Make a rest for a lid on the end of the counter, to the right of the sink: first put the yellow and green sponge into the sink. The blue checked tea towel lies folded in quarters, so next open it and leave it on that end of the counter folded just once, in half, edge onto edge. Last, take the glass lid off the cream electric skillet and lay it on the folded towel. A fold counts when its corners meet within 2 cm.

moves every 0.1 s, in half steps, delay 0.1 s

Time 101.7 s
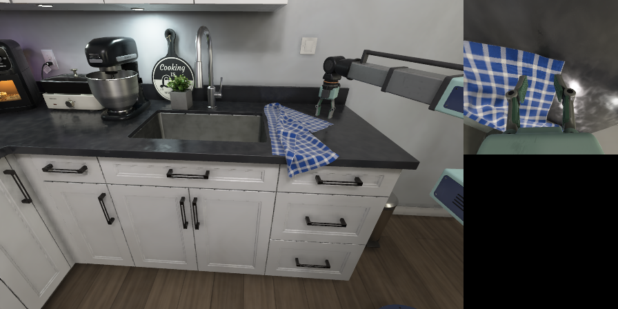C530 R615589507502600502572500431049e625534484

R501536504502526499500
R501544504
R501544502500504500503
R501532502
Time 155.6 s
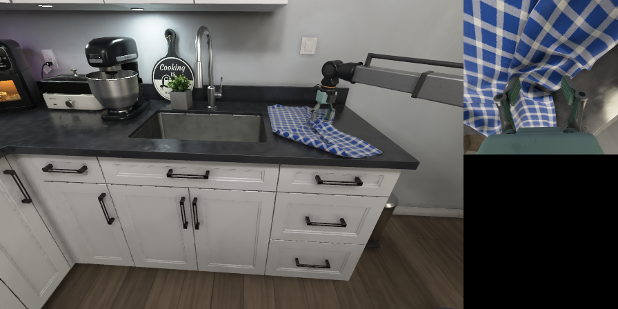C530 R610592501499600503597500524074e626537480

R506488500501546502483
R504506499501534502500
R502528499500522500500
R499542498
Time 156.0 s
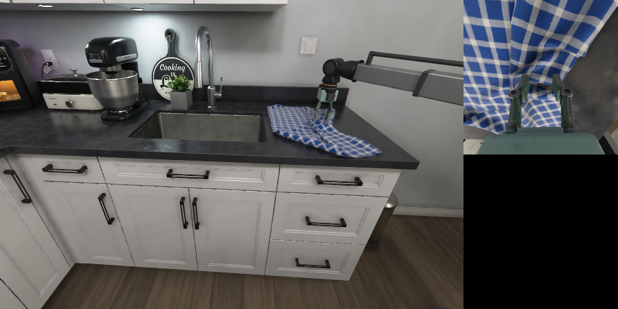C530 R611591501500600503600500499043e627535479

R498544501
R498530501
R498516501
hold
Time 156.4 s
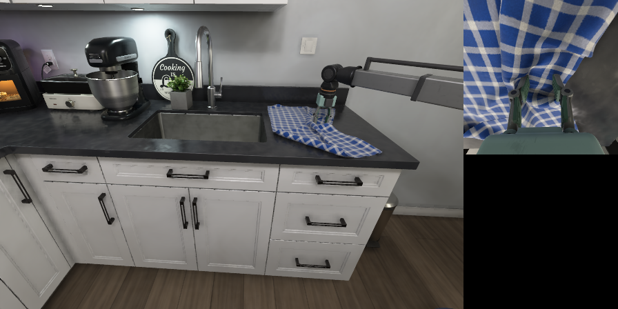C530 R611597501500600503600500494043e626541479

hold
R500506500
R500506500501500502490
R500506500501500502490
R500504500501500502490
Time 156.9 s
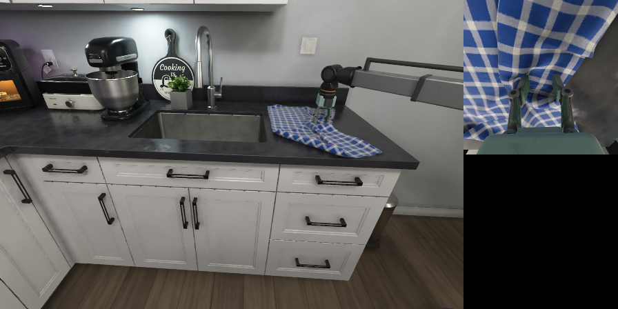C530 R611597501500600503600500494043e626541479

R498506501
R496506501500500500490
R496506501500500500490
R496506501500500500490
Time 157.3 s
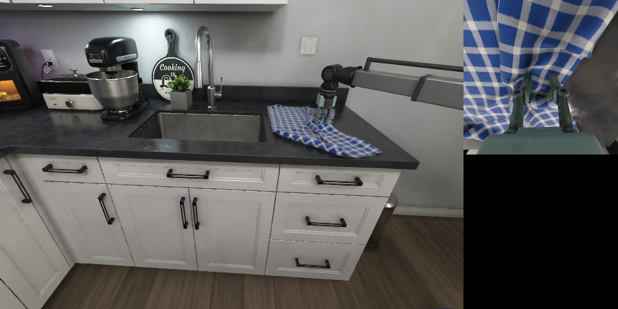C530 R611597501501600504600500494033e626541479

R496506499501498502490
R494506500501498502490
R494506500501500502490
R494508500501500502493
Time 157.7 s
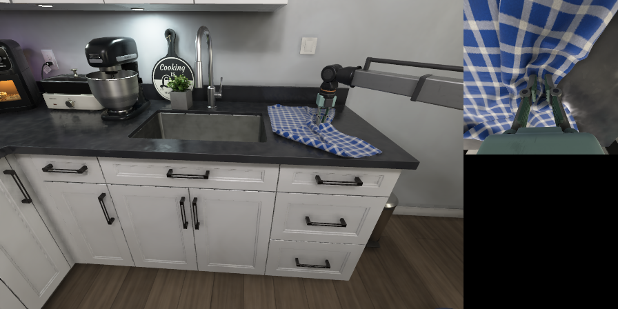C530 R610597501501600504600500494014e626541479

R494508500501500502493
R496508499500500500495
hold
R498500501
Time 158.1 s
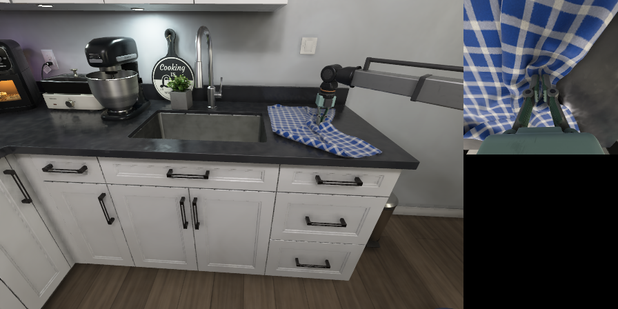C530 R610597501500600504600500494005e625541479

R502484499
R506462498
R512440499
R520422498
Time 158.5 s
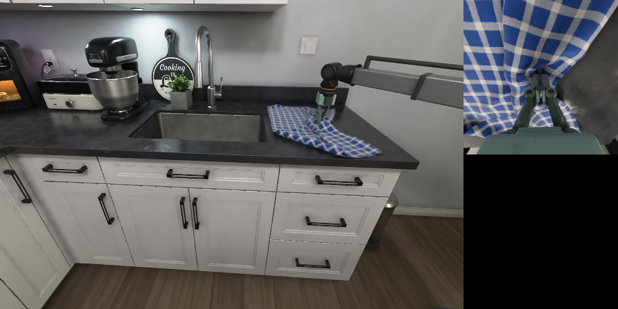C530 R610594501501600504600500494002e626539479

R529416498
R535412498
R541412499
R541418499
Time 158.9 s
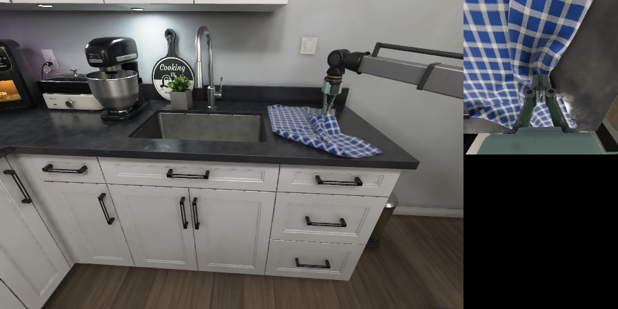C530 R615580500500600504600500494002e629528479

R537432498
R526452497
R514474498
R506488500
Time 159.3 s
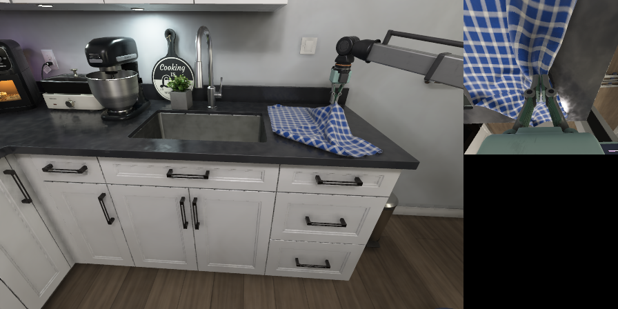C530 R620569500500600504600500494002e635517478

hold
hold
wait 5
R490512501
R477526500
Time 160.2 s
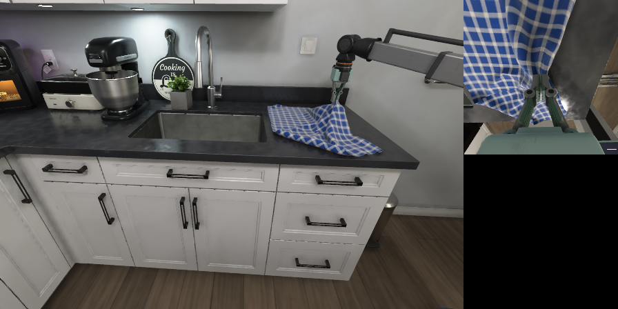C530 R621569500500600504600500494002e635516478

R463542502
R455552502
R452556501
R451560501
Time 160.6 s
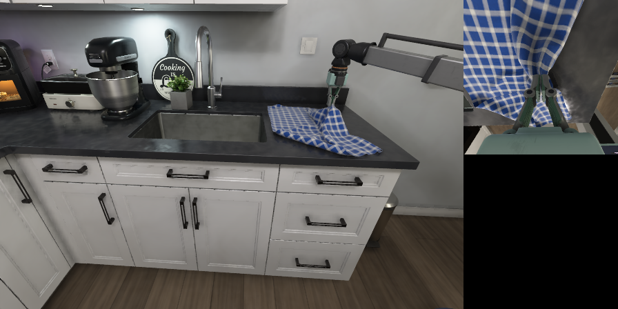C530 R616574500501600504600500494002e631520479

R451562501
R453560503
R455560502
R461554503
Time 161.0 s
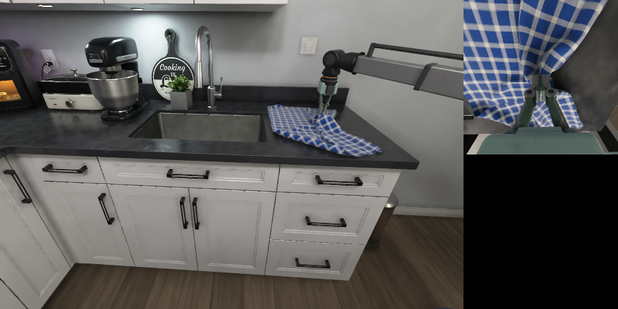C530 R608584501501600504600500494002e624529479

R469552500
R478548502
R484544500
R488540501501500502513
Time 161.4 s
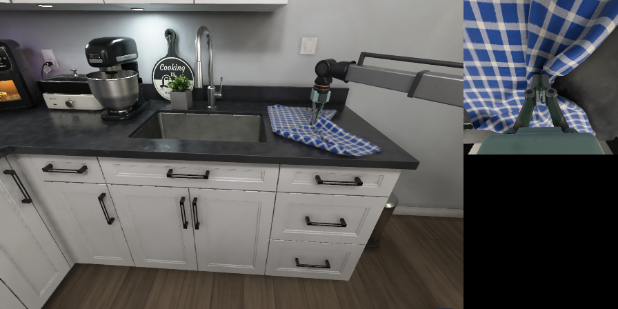C530 R603592501501600504600500494002e619537480

R498528501
R508518500500500500528
R518508499
R523508500500500500516
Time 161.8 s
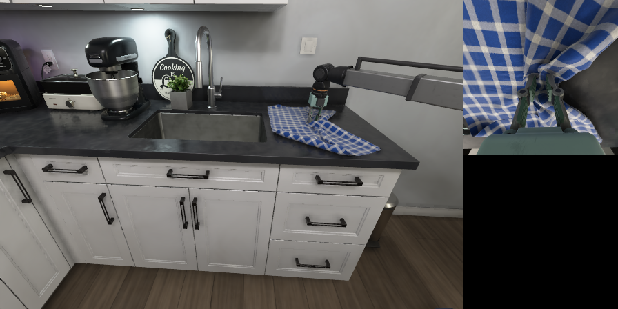C530 R602597501500600504600500494029e618540480

R527510499
R527510499
R535508498
R543508498
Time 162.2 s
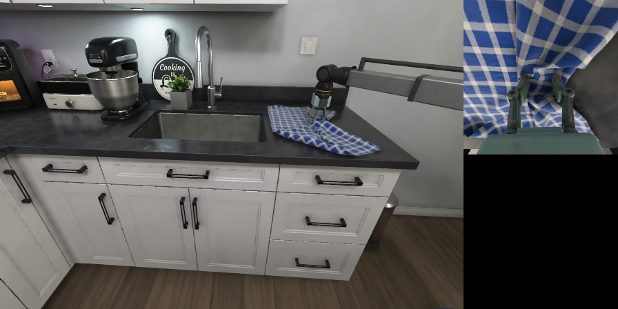C530 R605597501499600504600501494045e621541480

R556508499
R565508496
R572508496
R576508497
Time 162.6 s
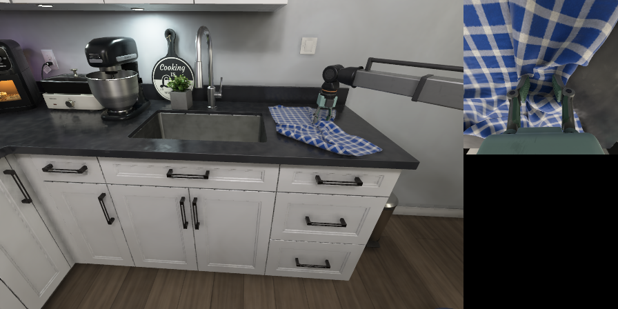C530 R612597500499600504600501494046e629541479

R574508498
R574508498
R568508497
R560508498
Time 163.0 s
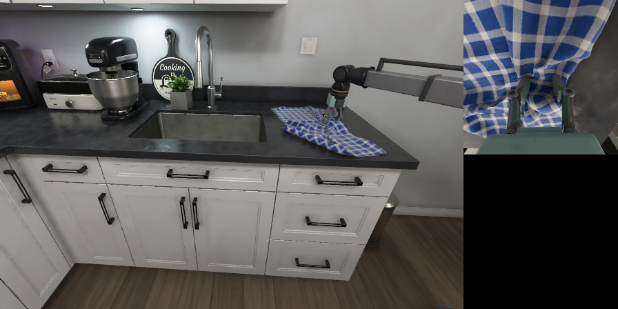C530 R624597500499600504600502494046e639541478

R541508499
R523504502
R511492503
R504476507
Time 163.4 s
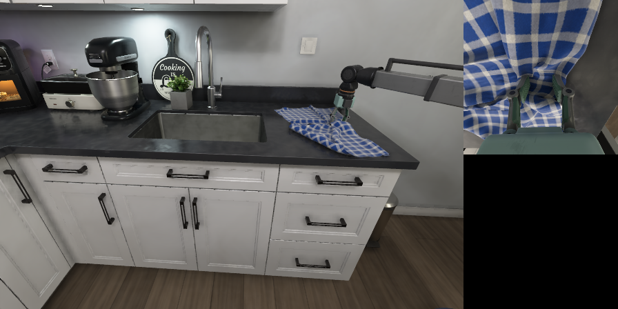C530 R631597499499600504600502494046e646541477

R503448518
R502428531499500498500
R504430559499506498500
R506446588500514500500
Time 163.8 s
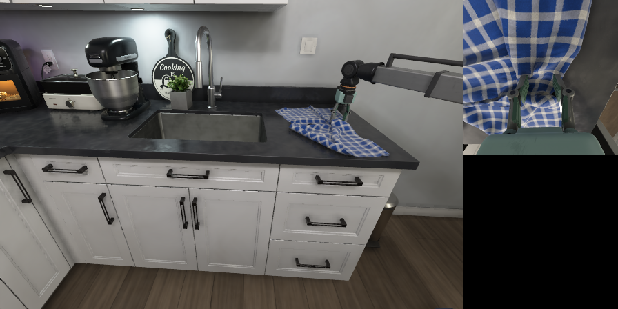C530 R632591502500600504600500494046e646535479

R507466612500520500500
R508478624500522500500
R507482629500522500500
R510484630500522500497
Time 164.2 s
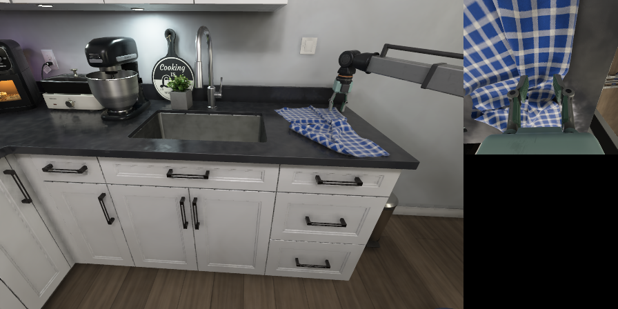C530 R633583517500600504599500485046e646529494

R508486624500520500500
R508488616500518500500
R506490594500516500500
R505492569502512499500
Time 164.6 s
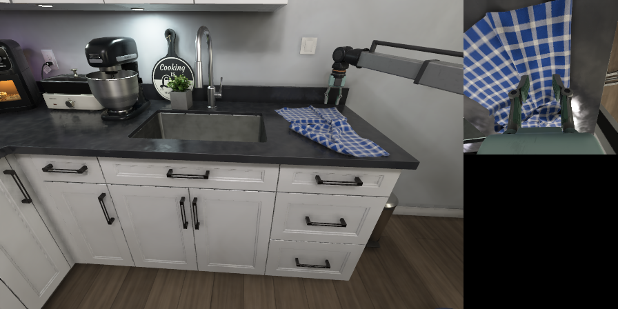C530 R634581538501600503597500474043e646526514

R503496541
hold
hold
R500500500500500500500
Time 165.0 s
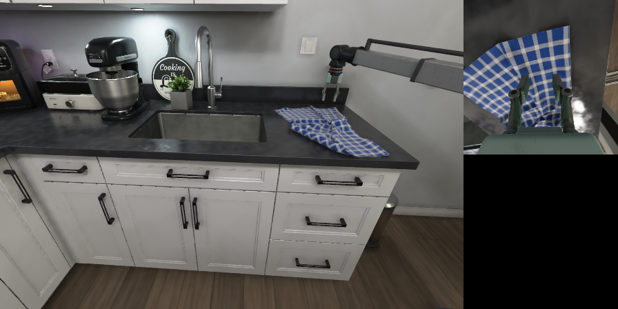C530 R635580547501600504595500469043e646525523

R500500500
hold
R500506506500496500500
R500518516500490500500
R502538537500480500503
R503558555500470500500
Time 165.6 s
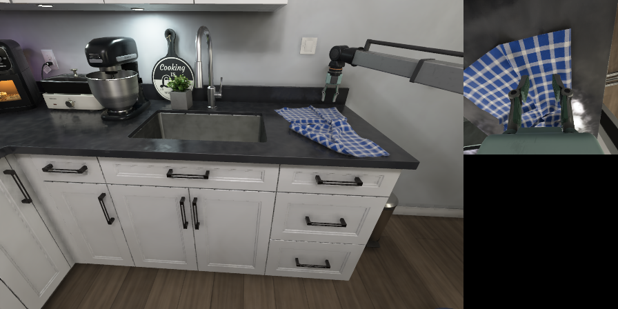C530 R635581548501600504596500472043e646526523

R506568565500464500500
R505570561500466500500
R505562546500474500500
R502552529
